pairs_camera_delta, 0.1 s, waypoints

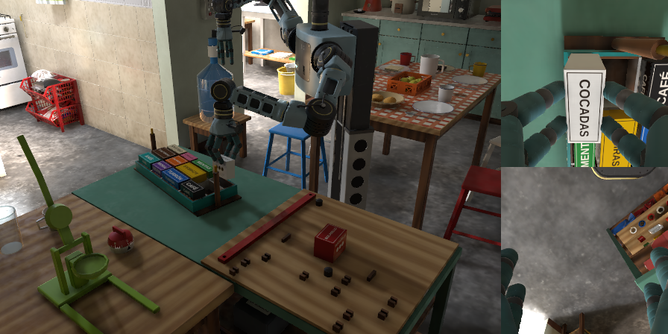R -109 -470 1996, 2 89 45, 18 44 -88, 112, tips 19 -66 131, 19 66 131, -19 66 131, -19 -66 131. L -87 -31 1498, -2 94 34, -77 20 -60, 27, tips 19 22 130, 19 -22 131, -19 -22 131, -19 22 131. Base. Camera 779, -2 -89 -45

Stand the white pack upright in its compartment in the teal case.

R: position x=+1 y=+0 z=+0 rotation rx=+0.0 ry=+0.0 rz=+0.0 | L: position x=-10 y=+17 z=+14 rotation rx=-0.7 ry=+0.5 rz=+0.9 grip=-15 thumb thumb_x=+0 thumb_y=-16 thumb_z=-5 index index_x=+0 index_y=+24 index_z=-9 middle middle_x=+0 middle_y=+24 middle_z=-10 ring ring_x=+0 ring_y=-24 ring_z=-10 | base forward=-1 left=+0 turn_left=+0.0
